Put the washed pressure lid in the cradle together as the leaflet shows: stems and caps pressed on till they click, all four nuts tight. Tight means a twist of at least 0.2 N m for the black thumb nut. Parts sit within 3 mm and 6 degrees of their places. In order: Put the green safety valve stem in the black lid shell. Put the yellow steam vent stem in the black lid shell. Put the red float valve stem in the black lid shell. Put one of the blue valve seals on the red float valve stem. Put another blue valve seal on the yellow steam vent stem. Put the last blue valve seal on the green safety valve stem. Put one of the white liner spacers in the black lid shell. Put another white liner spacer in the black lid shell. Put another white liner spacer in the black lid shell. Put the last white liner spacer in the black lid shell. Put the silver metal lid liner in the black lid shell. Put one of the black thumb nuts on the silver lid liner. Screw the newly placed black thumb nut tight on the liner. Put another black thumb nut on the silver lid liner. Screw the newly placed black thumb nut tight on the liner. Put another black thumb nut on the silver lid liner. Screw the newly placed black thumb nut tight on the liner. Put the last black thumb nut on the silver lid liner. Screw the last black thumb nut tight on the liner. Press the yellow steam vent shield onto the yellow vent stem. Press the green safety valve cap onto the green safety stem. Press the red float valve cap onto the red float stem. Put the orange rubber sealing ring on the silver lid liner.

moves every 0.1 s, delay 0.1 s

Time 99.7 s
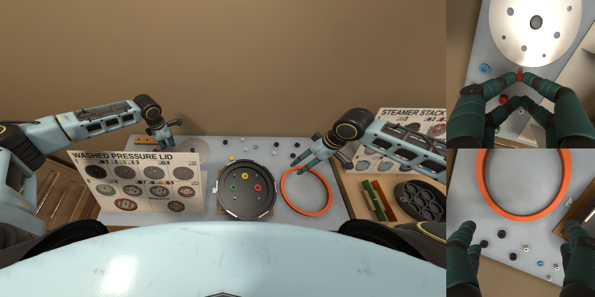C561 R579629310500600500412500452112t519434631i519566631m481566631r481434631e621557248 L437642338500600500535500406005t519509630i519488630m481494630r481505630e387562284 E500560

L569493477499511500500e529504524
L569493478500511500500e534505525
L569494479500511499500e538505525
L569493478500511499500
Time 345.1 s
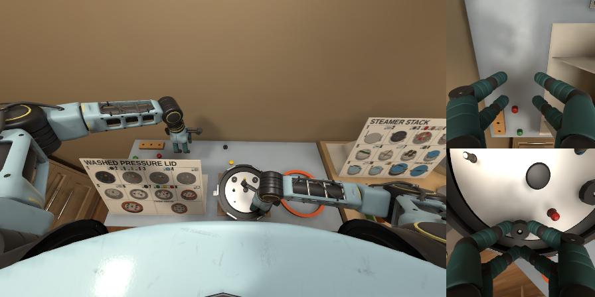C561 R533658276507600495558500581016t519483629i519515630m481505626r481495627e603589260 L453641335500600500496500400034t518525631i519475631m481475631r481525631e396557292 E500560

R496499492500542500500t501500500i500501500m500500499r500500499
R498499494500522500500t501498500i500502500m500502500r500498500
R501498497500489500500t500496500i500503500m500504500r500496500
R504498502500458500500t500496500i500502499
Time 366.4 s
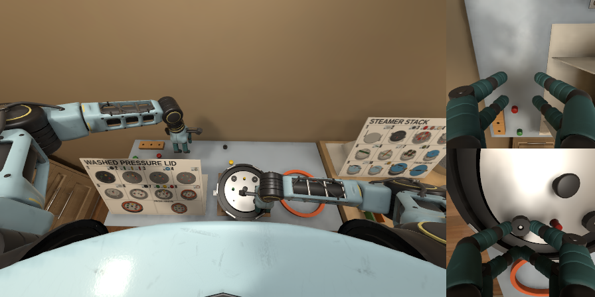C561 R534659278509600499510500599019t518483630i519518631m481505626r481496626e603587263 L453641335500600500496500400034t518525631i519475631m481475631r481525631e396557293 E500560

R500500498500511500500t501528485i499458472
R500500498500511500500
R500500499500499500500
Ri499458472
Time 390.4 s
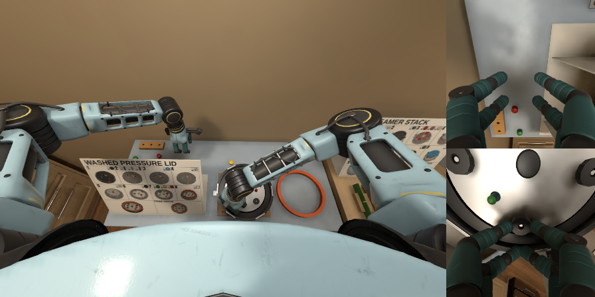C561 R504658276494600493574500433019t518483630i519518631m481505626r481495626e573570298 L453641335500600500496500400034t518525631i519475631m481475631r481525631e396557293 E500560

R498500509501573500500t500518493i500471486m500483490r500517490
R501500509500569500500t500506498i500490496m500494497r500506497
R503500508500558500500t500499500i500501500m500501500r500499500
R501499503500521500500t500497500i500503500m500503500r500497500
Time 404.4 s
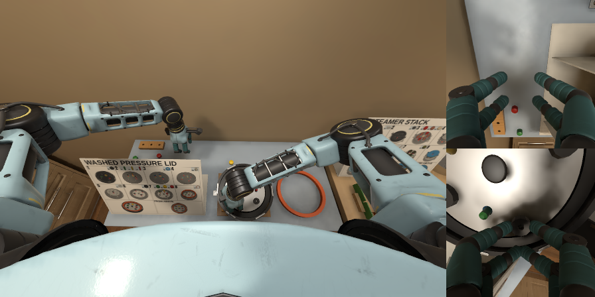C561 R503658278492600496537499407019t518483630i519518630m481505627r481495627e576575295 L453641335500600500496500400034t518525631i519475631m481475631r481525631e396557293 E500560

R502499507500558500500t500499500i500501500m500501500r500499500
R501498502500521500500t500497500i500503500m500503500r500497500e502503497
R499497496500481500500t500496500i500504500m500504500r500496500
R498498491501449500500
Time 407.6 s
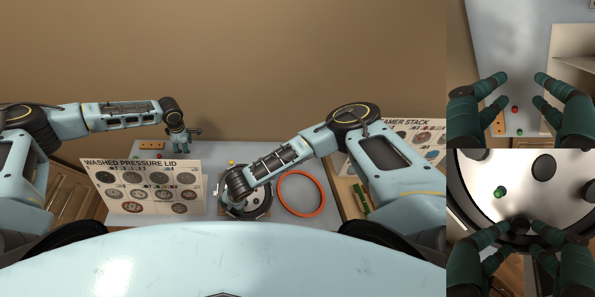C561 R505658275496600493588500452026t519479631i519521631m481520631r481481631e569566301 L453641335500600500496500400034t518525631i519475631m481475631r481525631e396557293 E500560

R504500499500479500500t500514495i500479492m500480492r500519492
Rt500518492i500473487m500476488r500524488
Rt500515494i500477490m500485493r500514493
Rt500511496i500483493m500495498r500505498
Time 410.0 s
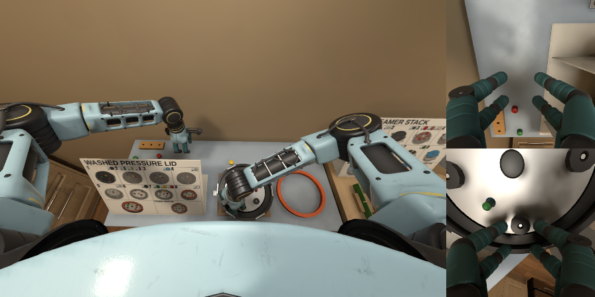C561 R503658276494600495567500426032t518476631i519524631m481522631r481478631e573571298 L453641335500600500496500400034t518525631i519475631m481475631r481525631e396557293 E500560

R509501496500442500500t500504500i500495500m500496500
R504501498500479500500t500506500i500495500m500496500r500504500
R498500501500519500500t500507498i500490497m500490497r500510497
R494500503500551500500t500516493i500476489m500477489r500523489
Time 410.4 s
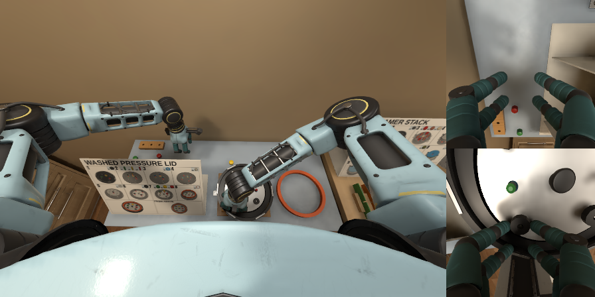C561 R506658275498600492599500484023t518480631i519520631m481518631r481482631e568564302 L453641335500600500496500400034t518525631i519475631m481475631r481525631e396557293 E500560

R492501505500566500500t500523488i500465480m500468481r500532481
R493501506500572500500t501520490i500467481m500478486r500522486
R494500508500573500500t501521491i500466482m500481489r500519489
R496500509500573500500i500466481m500480488r500520488
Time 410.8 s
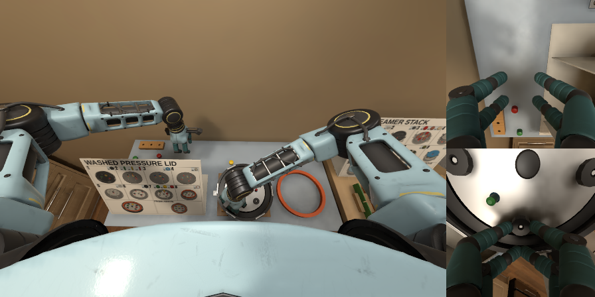C561 R503658277494600495566500425019t518483630i519518631m481505626r481495626e573571298 L453641335500600500496500400034t518525631i519475631m481475631r481525631e396557293 E500560

R498500510500573500500t500517493i500472487m500484491r500516491
R500500509501569500500t500506498i500490497m500494497r500506497
R502500508501558500500t500499500i500501500m500501500r500499500e509516487
R501499502501521501500t500497500i500503500m500503500r500497500
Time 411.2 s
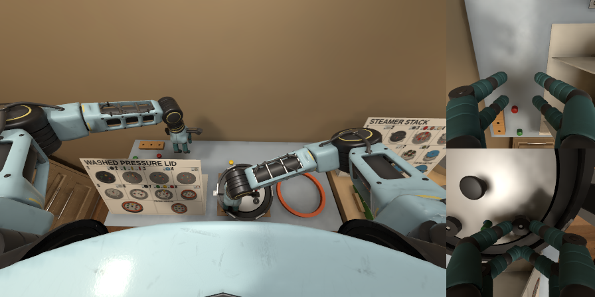C561 R502658280492600501484499401020t519483630i519518631m481505627r481494627e578580292 L453641335500600500496500400034t518525631i519475631m481475631r481525631e396557293 E500560

R500498496501481501500t500496500i500504500m500504500r500496500
R499498491500450500500
R500499490500434500500m500507501r500493501
R502500489500428500500m500510503r500490503
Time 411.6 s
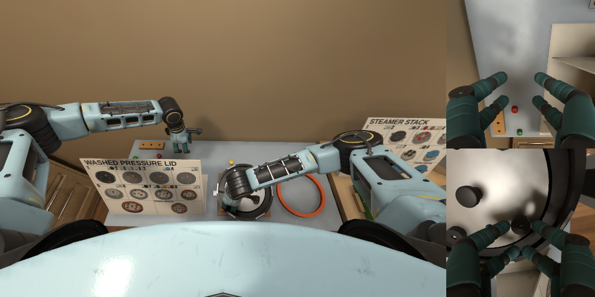C561 R502658280492600501487500401028t519479630i519522631m481509627r481491627e578579293 L453641335500600500496500400034t518525631i519475631m481475631r481525631e396557293 E500560

R505500490500427500500t500499501m500510503r500490503
R507499490500427500500m500508503r500492503
R508499492500427500500t500504501i500495500m500500502r500500502
R509499494500431500500t500505500
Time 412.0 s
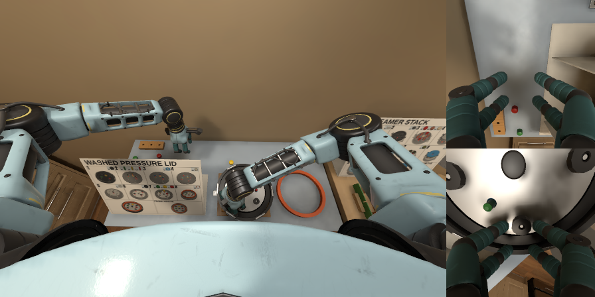C561 R503658277493600496559500419030t519477631i519523631m481518630r481481630e573570298 L453641335500600500496500400034t518525631i519475631m481475631r481525631e396557293 E500560

R509500495500439500500t500505500i500495500
R507500497500459499500t500505498i500491497m500492497r500508497
Rt500512495i500481492m500483492r500518492
Rt500515493i500476489m500479490r500521490
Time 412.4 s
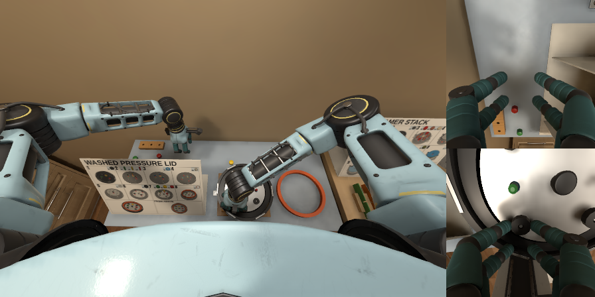C561 R506658275499600492600500490022t519481631i519520631m481516631r481484631e567563302 L453641335500600500496500400034t518525631i519475631m481475631r481525631e396557293 E500560

Rt500513495i500479491m500486494r500514494
R501499499500499500500t500514495i500479491
Ri500479492m500492497r500508497
Rt500513496i500480492m500493497r500507497
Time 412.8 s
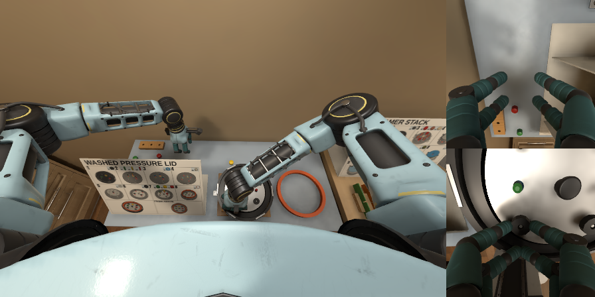C561 R507658275500600492600500496020t519483630i519518631m481506626r481494627e567562302 L453641335500600500496500400034t518525631i519475631m481475631r481525631e396557293 E500560

Rt500512496i500481493m500494498r500506497
Rt500510496i500483494m500496498r500504498
Rt500509497i500486495m500498499r500502499
R499500499500511500500t500513495i500479492m500492496r500508496
R496501500500530500500t500520491i500470485m500483490r500517490
R494501502500550500500i500469484m500482489r500518489
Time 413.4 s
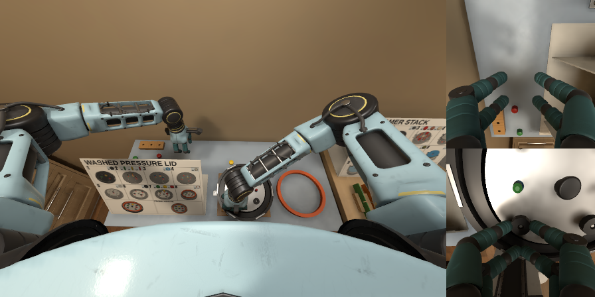C561 R507658275500600492600500494020t519482630i519519631m481506627r481494627e567562302 L453641335500600500496500400034t518525631i519475631m481475631r481525631e396557293 E500560

R492501503500563501500m500483490r500517490
R493501505501570501500r500517490
R494500506501573500500i500468484m500483490
R496500508500574500500
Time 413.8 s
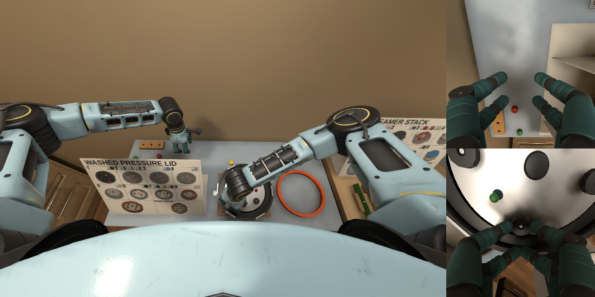C561 R504658276495600493581500441019t519483630i519518631m481505626r481495627e572569299 L453641335500600500496500400034t518525631i519475631m481475631r481525631e396557293 E500560

R498500509500574500500t500520491i500468483m500482489r500518489
R500500509500571500500t500511496i500483493m500491495r500509495
R502500508501567500500t500499500i500500499m500501500r500500501
R502499505501541500500t500498500i500502500m500502500r500498500
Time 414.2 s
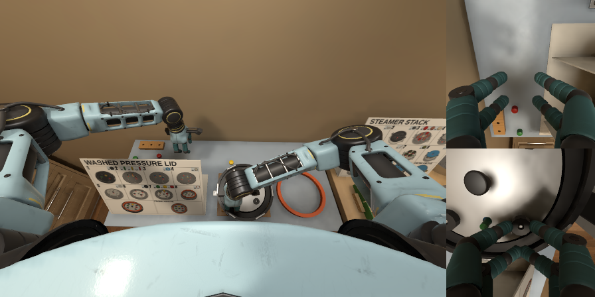C561 R502658280492600500495499400019t519483630i519518631m481505627r481495627e577578293 L453641335500600500496500400034t518525631i519475631m481475631r481525631e396557293 E500560

R500499499501501501500t500496500i500504500m500504500r500496500
R499498493501463501500t500496500i500504500m500504500r500496500
R499499490500440500500m500503500
R501499489500431500500t500499500i500501500m500509502r500491502
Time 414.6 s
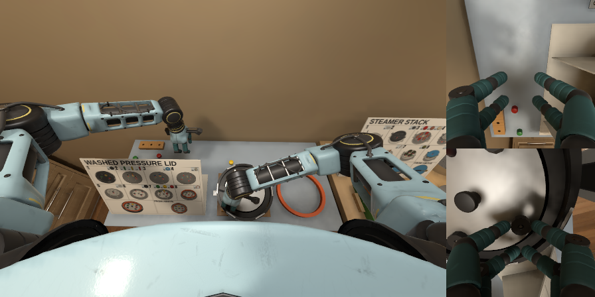C561 R502658280492600502478500403027t519479630i519522631m481509627r481491627e578580291 L453641335500600500496500400034t518525631i519475631m481475631r481525631e396557293 E500560

R503499489500428500500m500510503r500489503
R506499490500427500500t500499501m500510503r500490503
R508499491500426500500m500507502r500493502
R509500493500429500500t500504500i500496500m500499501r500502501
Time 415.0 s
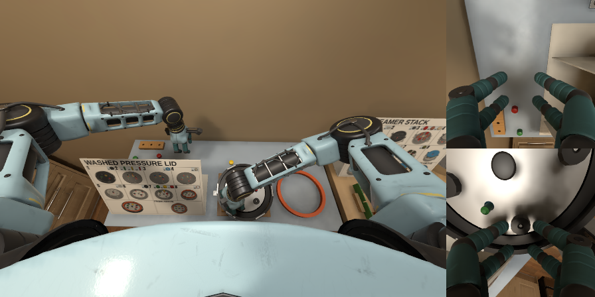C561 R503658277492600496549501413030t519477630i519523631m481517629r481482629e574572297 L453641335500600500496500400034t518525631i519475631m481475631r481525631e396557293 E500560

R509501495500433500500t500505500m500497501
R507501497500453499500t500505500i500496500
R503501498499483499500t500502500i500496500m500496500r500504500
R499500499499512500500t500499500i500501500m500496500r500504500
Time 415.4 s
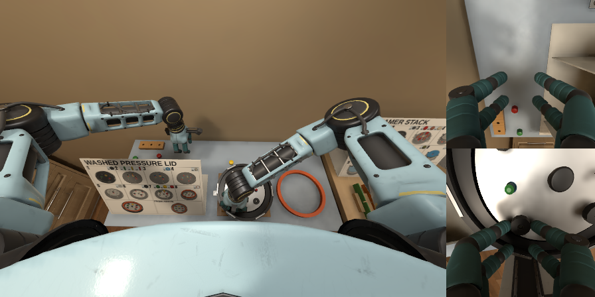C561 R506658275498600492599501484024t519480631i519521631m481518631r481482631e568564302 L453641335500600500496500400034t518525631i519475631m481475631r481525631e396557293 E500560

R496500500500532500500t500509497i500487496m500488496r500512496
R495500501500542500500t500519492i500473488m500476488r500524488
R495500502500547500500t500525488i500464480m500469480r500531480
R495500503500548500500m500477485r500523484
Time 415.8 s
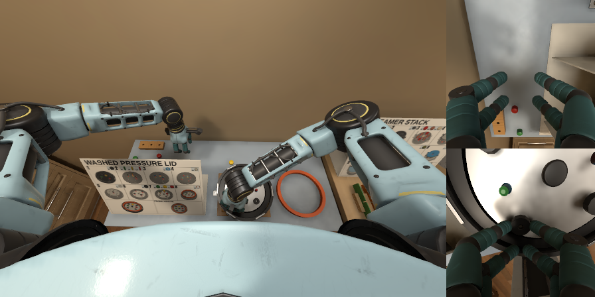C561 R505658275497600492591500459020t519483630i519518631m481507627r481494627e570567300 L453641335500600500496500400034t518525631i519475631m481475631r481525631e396557293 E500560

R496500504501548500500t500525488i500465479m500477485r500523485
R496500505501548500500
R497500505500548500500
R497500506500548500500
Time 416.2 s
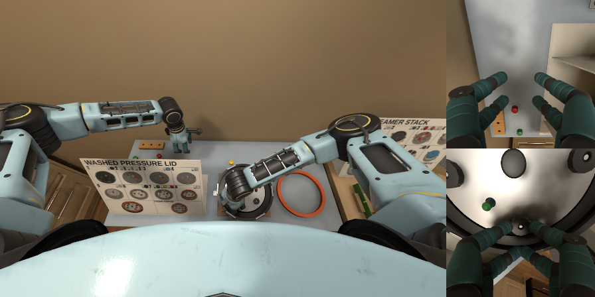C561 R503658277493600495554500416018t519483630i519518631m481505626r481495626e574573297 L453641335500600500496500400034t518525631i519475631m481475631r481525631e396557292 E500560

R498500506500548500500
R499500506501548500500
R501500506501548500500
R501500506501544500500t500513496i500480492m500488494r500512494e507512491
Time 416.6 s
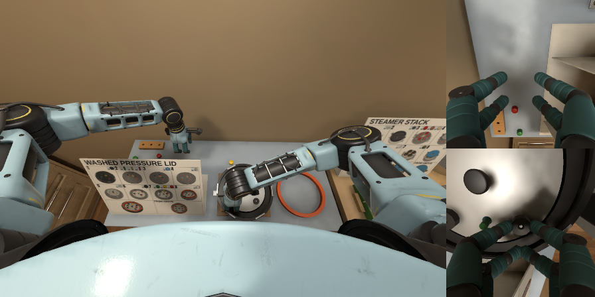C561 R502658280492600500499499400018t519483630i519518631m481505626r481495627e577578293 L453641335500600500496500400034t518525631i519475631m481475631r481525631e396557293 E500560

R502500505501537501500t500501500i500501500m500499500r500500499e505509492
R501499501501515501500t500498500i500502500m500502500r500498500
R500499496500484500500t500496500i500504500m500504500r500496500
R499499492500456500500t500495500i500504500m500509502r500490502
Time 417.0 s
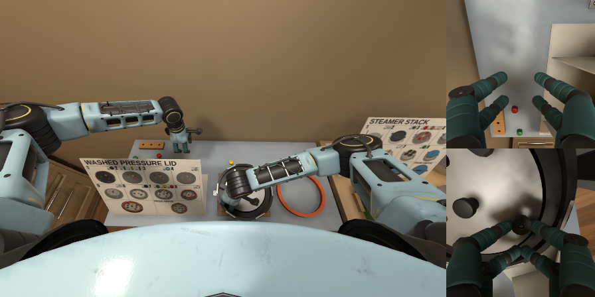C561 R502658282492600504457500410022t519482631i519520631m481507627r481493627e579582290 L453641335500600500496500400034t518525631i519475631m481475631r481525631e396557293 E500560

R500499490500438500500t500494500i500505500m500512503r500488503
R502499489500430500500t500498500i500501500m500511503r500489503
R503499489500427500500m500508502r500492502
R505499490500427500500m500505501r500495501
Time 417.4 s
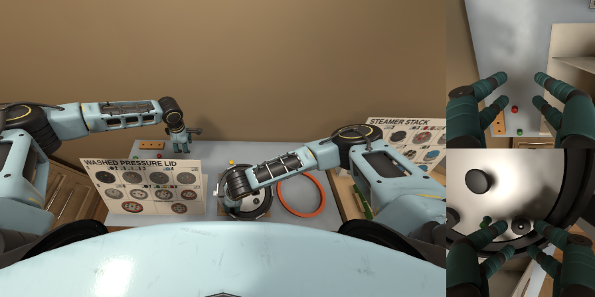C561 R502658279492600499519500402033t519476631i519524631m481518630r481482630e576576295 L453641335500600500496500400034t518525631i519475631m481475631r481525631e396557293 E500560

R507499491500427500500m500503501r500496501
R509499493500429500500t500504501i500495501m500497501r500503501
R510500495500434499500i500495500
R509501497500448499500t500504500i500495500m500495500r500505500
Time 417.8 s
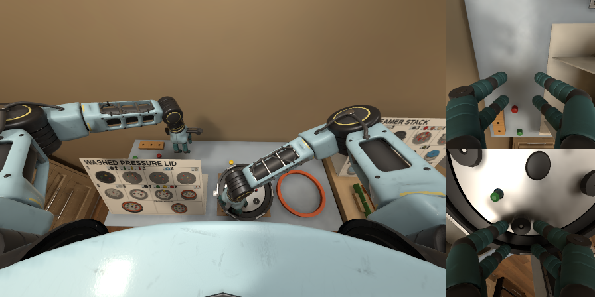C561 R504658276495600494582501443030t519477631i519523631m481522631r481478631e570567300 L453641335500600500496500400034t518525631i519475631m481475631r481525631e396557293 E500560

R506500498500470500500t500503499i500495499m500495499r500504499
Rt500511495i500482493m500484493r500516493
R501500498499497500500t500519492i500472486m500474487r500526487
Rt499512496i500481492m500486494r500514494
